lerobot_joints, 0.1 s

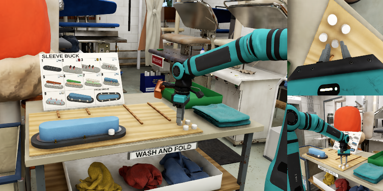R joints 20 -7 120 0 67 -34, 531 -168 37, 0 0 -100, -25 97 0, 32. Base. Camera -37 863 490, 58 -76 -29, -79 -61 4
{"j1.pos": 19.8, "j2.pos": -6.8, "j3.pos": 119.8, "j4.pos": 0.2, "j5.pos": 66.8, "j6.pos": -34.4, "grip.pos": 29, "forward.pos": 0.0, "left.pos": 0.0, "turn_left.pos": 0.0}

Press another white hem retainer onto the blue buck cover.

{"j1.pos": 19.8, "j2.pos": -6.4, "j3.pos": 120.6, "j4.pos": 0.2, "j5.pos": 65.7, "j6.pos": -34.5, "grip.pos": 29, "forward.pos": 0.0, "left.pos": 0.0, "turn_left.pos": 0.0}
